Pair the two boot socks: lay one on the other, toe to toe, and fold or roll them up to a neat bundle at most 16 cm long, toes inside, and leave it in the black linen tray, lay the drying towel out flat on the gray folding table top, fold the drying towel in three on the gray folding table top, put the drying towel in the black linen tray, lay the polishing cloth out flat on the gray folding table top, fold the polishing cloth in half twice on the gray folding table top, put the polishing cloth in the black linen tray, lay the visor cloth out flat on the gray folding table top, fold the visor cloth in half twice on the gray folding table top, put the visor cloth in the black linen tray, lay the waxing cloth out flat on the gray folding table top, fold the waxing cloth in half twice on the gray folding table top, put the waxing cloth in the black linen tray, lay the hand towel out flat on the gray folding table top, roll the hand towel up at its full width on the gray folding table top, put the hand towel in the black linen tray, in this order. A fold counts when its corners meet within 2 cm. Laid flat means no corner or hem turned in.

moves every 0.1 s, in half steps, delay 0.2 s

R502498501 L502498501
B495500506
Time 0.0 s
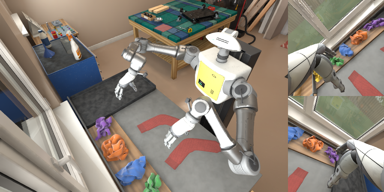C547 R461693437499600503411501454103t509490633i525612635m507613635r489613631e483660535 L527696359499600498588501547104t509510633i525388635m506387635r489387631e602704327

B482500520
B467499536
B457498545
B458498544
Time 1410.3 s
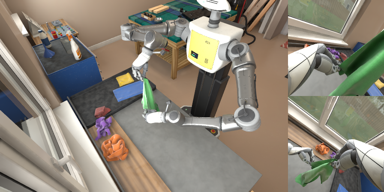C547 R486662438499600502420500440000t517544635i527555636m506552636r489551632e464631530 L489713417466551579592500540000t517458635i526448635m507449635r489449632e610669365

Rt503523491 Lt503477491
Rt503523491 Lt503477491
Rt503523491 Lt503477491
Rt503523491 Lt503477491
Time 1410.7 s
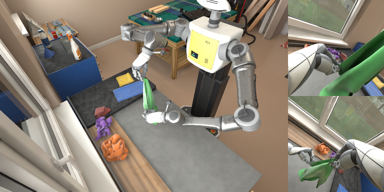C547 R486662438499600502420500440000t517544635i527555636m506552636r489551632e464631530 L489713417466551579592500540000t517458635i526448635m507449635r489449632e610669365

Rt503523491 Lt503477491
Rt503523491 Lt503477491
Rt503523491 Lt503477491
Rt503523491 Lt503477491
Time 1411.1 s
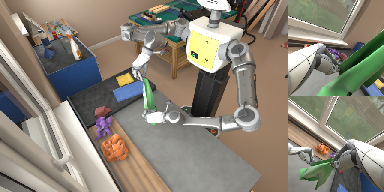C547 R486662438499600502420500440000t517544635i527555636m506552636r489551632e464631530 L489713417466551579592500540000t517458635i526448635m507449635r489449632e610669365

Rt503523491 Lt503477491
Rt503523491 Lt503477491
R499500504t503523491 L508492496496498499500t503477491
R498500506t503523491 L516484487489496495500t503477491
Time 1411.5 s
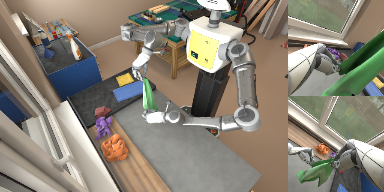C547 R486662438499600502420500440000t517544635i527555636m506552636r489551632e464631530 L489713417466551579592500540000t517458635i526448635m507449635r489449632e610669365

R494504508t503523491 L527474480481494492500t503477491
R503498502t503523491 L500500503500500500500t503476491
Rt503523491 Lt503476491
Rt503523491 L500500500t503476491
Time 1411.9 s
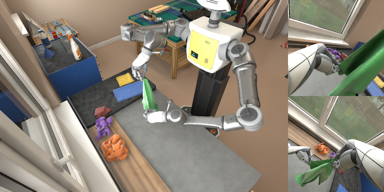C547 R485662438499600502420500440000t517544635i527555636m506552636r489551632e464632531 L490712416465553578591501541000t517458635i526449635m507450635r489449632e612667364

Rt503523491 Lt503476491
Rt503523491 Lt503477491
Rt503523491 Lt503477491
Rt503523491 Lt503477491
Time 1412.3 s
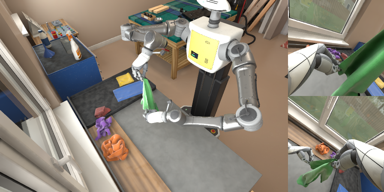C547 R486662438499600502420500440000t517544635i527555636m506552636r489551632e464631531 L490712416465553578591501540000t517458635i526449635m507450635r489449632e611667364

R500498503t503523491 Lt503477491
Rt503523491 Lt503477491
Rt503523491 Lt503477491
Rt503523491 Lt503477491
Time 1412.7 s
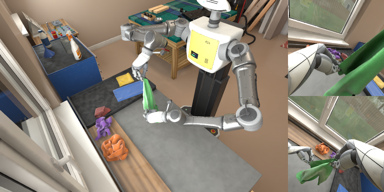C547 R486662438499600502420500440000t517544635i527555636m506552636r489551632e464631531 L490712416465553578591501540000t517458635i526449635m507450635r489449632e611667364

Rt503523491 Lt503477491
Rt503523491 Lt503477491
Rt503523491 Lt503477491
Rt503523491 Lt503477491
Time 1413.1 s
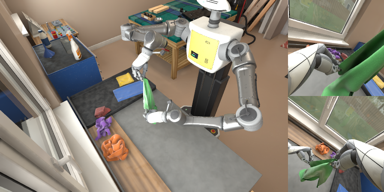C547 R486662438499600502420500440000t517544635i527555636m506552636r489551632e464631531 L490712416465553578591501540000t517458635i526449635m507450635r489449632e611667364

Rt503523491 Lt503477491
Rt503523491 Lt503477491
Rt503523491 Lt503477491
Rt503523491 Lt503477491
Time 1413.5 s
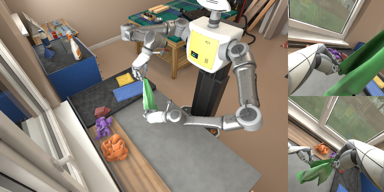C547 R486662438499600502420500440000t517544635i527555636m506552636r489551632e464631531 L490712416465553578591501540000t517458635i526449635m507450635r489449632e611667364

Rt503523491 Lt503477491
Rt503523491 Lt503477491
Rt503523491 Lt503477491
Rt503523491 Lt503477491
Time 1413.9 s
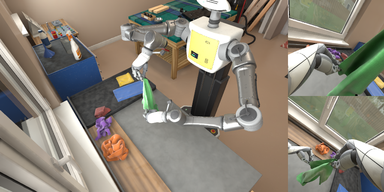C547 R486662438499600502420500440000t517544635i527555636m506552636r489551632e464631531 L490712416465553578591501540000t517458635i526449635m507450635r489449632e611667364

Rt503523491 Lt503477491
Rt503523491 Lt503477491
Rt503523491 Lt503477491
Rt503523491 Lt503477491
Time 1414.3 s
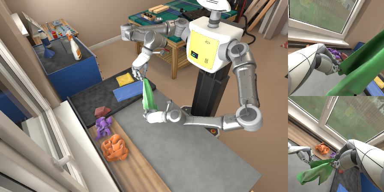C547 R486662438499600502420500440000t517544635i527555636m506552636r489551632e464631531 L490712416465553578591501540000t517458635i526449635m507450635r489449632e611667364

Rt503523491 Lt503477491
Rt503523491 Lt503477491
Rt503523491 Lt503477491
Rt503523491 Lt503477491
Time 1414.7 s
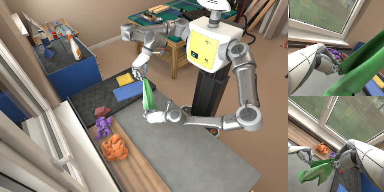C547 R486662438499600502420500440000t517544635i527555636m506552636r489551632e464631531 L490712416465553578591501540000t517458635i526449635m507450635r489449632e611667364

R499498504t503523491 L504494498497498498500t503477491
R497500505t503523491 L511488491491496496500t503477491
R494504508t503523491 L519478484485496494500t503477491
R490508510t503523491 L528468478478494489500t503477491
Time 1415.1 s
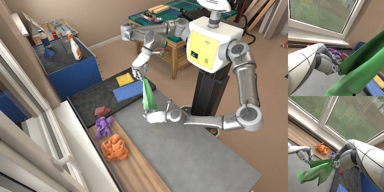C547 R485662438499600502420500440000t517544635i527555636m506552636r489551632e464631531 L490712415465554576591500541000t517458635i526449635m507450635r489449632e611666364

R488510514t503523491 L532462476473492486500t503477491
R488510514t503523491 L531462477472490485500t503477491
R487512515t503523491 L529462483472492485500t503477491
R486514517t503523491 L524460487472494485500t503477491
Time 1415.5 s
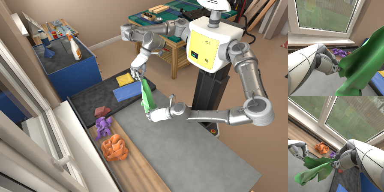C547 R483664440499600502420500440000t517544635i527555636m506552636r489551632e464633533 L496706410466568565589500546000t517457635i526448635m507450635r489449632e613650360

R485516518t503523491 L519460487472494485500t503477491
R483518520500502500500t503523491 L516462487473494483500t503477491
R483522520t503523491 L515464489471494482500t503477491e464386531
R483524520t503523491 L513464492471494482500t503477491
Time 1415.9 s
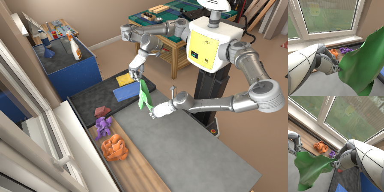C547 R480668443499600502420500440000t517544635i527555636m506552636r489551632e463635538 L501699406470583548586501551000t517457635i526448635m507450635r489449632e611627361

R485526518t503523491 L512462494471494482500t503477491
R486524517t503523491 L509462494471494482500t503477491e465416539
R486526512t503523491 L509460494471494482500t503477491e468428539
R488526511t503523491 L509460494472496480500t503477491e470438540
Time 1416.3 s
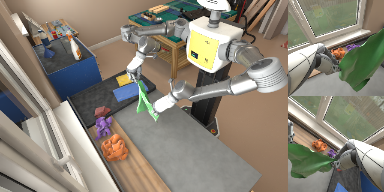C547 R476673446499600502419500441000t517544635i527555636m506552636r489551632e462639543 L503692404479593529583501555000t517457635i526448635m507450635r489449632e605605367

R489526509t503523491 L508462496472496480500t503477491e468446539
R490526508t503523491 L507462497472496480500t503477491e466454537
R490524508t503523491 L504466501475496483500t503477491
R491522506t503523491 L503474502480496486500t503477491
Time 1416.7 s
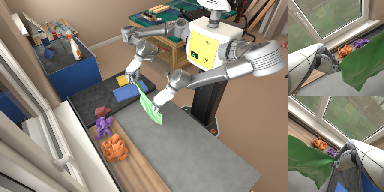C547 R473679448499600502419500441000t517544635i527555636m506552636r489551632e462642546 L505684401491599510581502558000t517457635i526448635m507450635r489449632e601592374

R495512504t503523491 L502482501487498491500t503477491
Rt503523491 Lt503477491
Rt503523491 Lt503477491
R506498499t503523491 Lt503477491
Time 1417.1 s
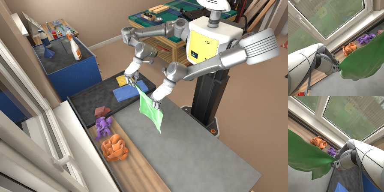C547 R471683449499600502419500441000t517544635i527555636m506552636r489551632e462645548 L506680401499600498580502560000t517457635i526448635m507450635r489449632e596585380

Rt503523491 Lt503477491
Rt503523491 Lt503477491
Rt503523491 Lt503477491
Rt503523491 L503498502t503477491
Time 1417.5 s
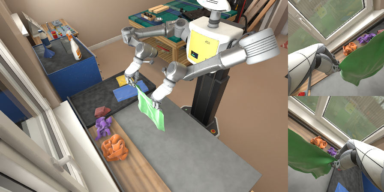C547 R471683449499600502419500441000t517544635i527555636m506552636r489551632e462645548 L506680401499600498580502560000t517457635i526448635m507450635r489449632e596584381

R502498501t503523491 Lt503477491
Rt503523491 Lt503477491
Rt503523491 Lt503477491
Rt503523491 Lt503477491
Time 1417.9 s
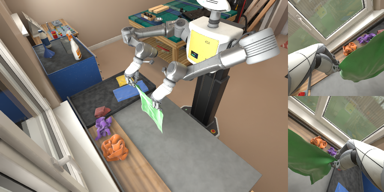C547 R471683449499600502419500441000t517544635i527555636m506552636r489551632e462645548 L506680401499600498580502560000t517457635i526448635m507450635r489449632e596584381

Rt503523491 Lt503477491
Rt503523491 Lt503477491
Rt503523491 Lt503477491
Rt503523491 Lt503477491
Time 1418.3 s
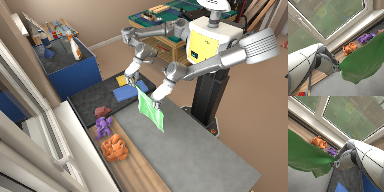C547 R471683449499600502419500441000t517544635i527555636m506552636r489551632e462645548 L506680401499600498580502560000t517457635i526448635m507450635r489449632e596584381

Rt503523491 Lt503477491
Rt503523491 Lt503477491
Rt503523491 Lt503477491
Rt503523491 Lt503477491
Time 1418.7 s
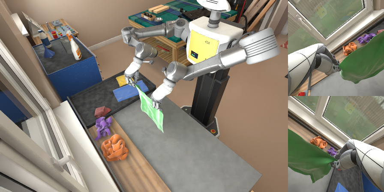C547 R471683449499600502419500441000t517544635i527555636m506552636r489551632e462645548 L506680401499600498580502560000t517457635i526448635m507450635r489449632e596584381

Rt503523491 Lt503477491
Rt503523491 Lt503477491
Rt503523491 Lt503477491
Rt503523491 Lt503477491
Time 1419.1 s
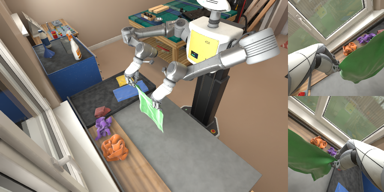C547 R471683449499600502419500441000t517544635i527555636m506552636r489551632e462645548 L506680401499600498580502560000t517457635i526448635m507450635r489449632e596584381

Rt503523491 Lt503477491
Rt503523491 Lt503477491
Rt503523491 Lt503477491
Rt503523491 Lt503477491
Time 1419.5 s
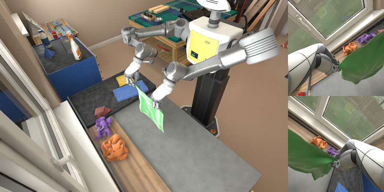C547 R471683449499600502419500441000t517544635i527555636m506552636r489551632e462645548 L506680401499600498580502560000t517457635i526448635m507450635r489449632e596584381

Rt503523491 Lt503477491
Rt503523491 Lt503477491
Rt503523491 Lt503477491
Rt503523491 Lt503477491
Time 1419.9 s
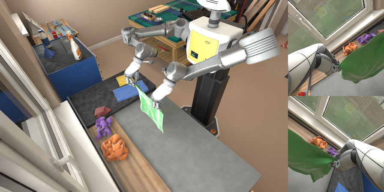C547 R471683449499600502419500441000t517544635i527555636m506552636r489551632e462645548 L506680401499600498580502560000t517457635i526448635m507450635r489449632e596584381

Rt503523491 Lt503477491
Rt503523491 Lt503477491
Rt503523491 Lt503477491
Rt503523491 Lt503477491
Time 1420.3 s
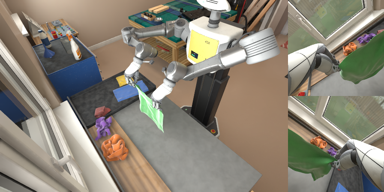C547 R471683449499600502419500441000t517544635i527555636m506552636r489551632e462645548 L506680401499600498580502560000t517457635i526448635m507450635r489449632e596584381

Rt503523491 Lt503477491
R500498500t503523491 Lt503477491 B499500500
R498498499t503523491 L500498497t503477491 B498500500
R495498497t503523491 L496498495t503477491 B496500500
R493498495t503523491 L492498494t503477491 B494500500
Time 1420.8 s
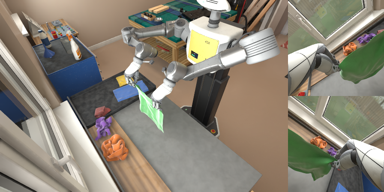C547 R471683449499600502419500441000t517544635i527555636m506552636r489551632e462645548 L506680401499600498580502560000t517457635i526448635m507450635r489449632e596584381

R490498493t503523491 L490498493t503477491 B493500500
R489496492t503523491 L489498492t503477491 B491500500
R485498490t503523491 L485498490t503477491 B490500500
R484498489t503523491 L484498489t503477491 B488500500
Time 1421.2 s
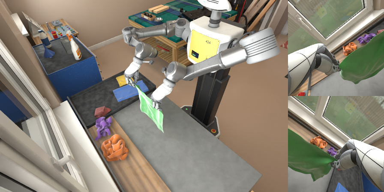C547 R471683449499600502419500441000t517544635i527555636m506552636r489551632e464645549 L506680401499600498580501560000t517457635i526448635m507450635r489449632e597585382

R482498487t503523491 L482498487t503477491 B487500500
R479498485t503523491 L480498486t503477491 B486500500
R480496483t503523491 L479496485t503477491 B486500500
R478498482t503523491e500496486 L475498483t503477491 B485500500
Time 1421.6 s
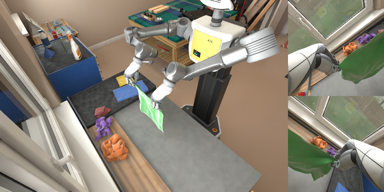C547 R471683449499600502419501441000t517544635i527555636m506552636r489551632e468645550 L506680401500600498580501560000t517457635i526448635m507450635r489449632e599585385

R475498483t503523491 L475500483t503477491 B484500500
R475498483t503523491 L475498483t503477491 B483500500
R475498483t503523491 L475496483t503477491 B483500500
R475498483t503523491 L475496483t503477491 B483500500
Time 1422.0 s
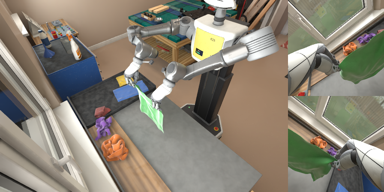C547 R470683448499600502419501441000t517544635i527555636m506552636r489551632e473644551 L505680400500600499580501560000t517457635i526448635m507450635r489449632e601587390

R474498482t503523491 L474498482t503477491 B483500500
R474498482t503523491 L474498482t503477491 B483500500
R475498483t503523491 L477498481t503477491 B484500500
R477498484t503523491 L478498482t503477491e475506512 B484500500
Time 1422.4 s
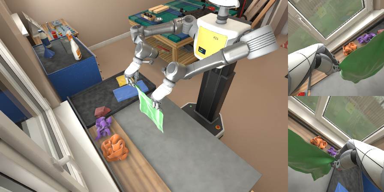C547 R471683449499600502419501441000t517544635i527555636m506552636r489551632e479645552 L506680401500600499580501559000t517457635i526448635m507450635r489449632e604588395

R479498485t503523491 L477498484t503477491 B485500500
R480498486t503523491 L480498486t503477491 B486500500
R480498486t503523491 L482498487t503477491 B487500500
R483498486t503523491 L482500487t503477491 B488500500
